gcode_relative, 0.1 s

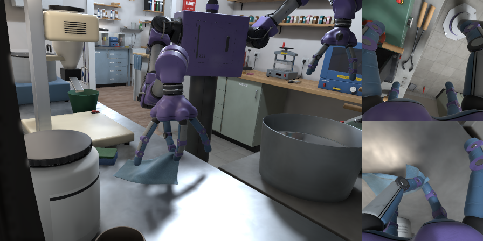R 679 -328 65, 15 6 -99, 97 20 15, 0, tips 0 -10 180, 117 0 176, 0 10 180, -117 0 176. L 444 406 299, 0 0 -100, 0 -100 0, 195, tips 0 110 179, 110 0 179, 0 -110 179, -110 0 179. Camera 1398 -534 414, -91 27 -31, 27 96 7

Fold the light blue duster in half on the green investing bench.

T1 G91 G1 X-2.2 Y-3.8 Z13.6 A0.1 B-1.5 C2.8 S0.4
T2 G91 G1 X0.0 Y-0.1 Z0.0
